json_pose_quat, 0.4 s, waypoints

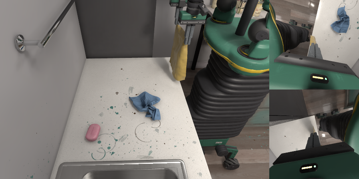R 359 -121 1202, 0 1 -100, -100 0 0, 2. L 358 121 1202, 0 0 -100, 100 1 0, 2. Base. Camera 643 957 1642, -2 -74 -67, -100 3 0
{"right": {"position": [0.359, -0.121, 1.202], "rotation": [0.002, -0.708, 0.706, 0.001], "gripper": 0.002}, "left": {"position": [0.358, 0.121, 1.202], "rotation": [0.000, 0.704, 0.711, 0.000], "gripper": 0.002}, "base": [0.000, 0.000, 0.000]}

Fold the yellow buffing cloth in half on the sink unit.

{"right": {"gripper": 0.000}, "left": {"rotation": [0.000, 0.703, 0.711, 0.000], "gripper": 0.001}}
